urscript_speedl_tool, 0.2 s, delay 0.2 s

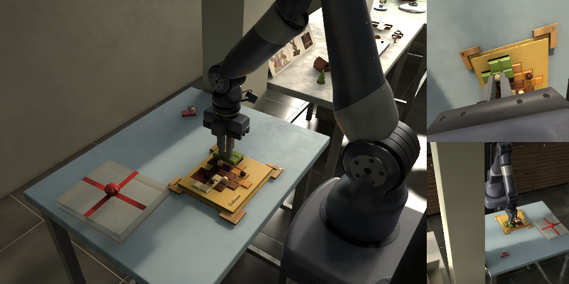R 32 614 773, 0 100 -1, 83 0 -56, 13. Base. Camera 660, 0 60 80, 100 0 0

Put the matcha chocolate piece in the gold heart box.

speedl(in_tool([0.003, -0.005, 0.007, 0.00, 0.00, 0.00]), a=5)
rq_move(234)
set_base([0.000, 0.000, 0.00])
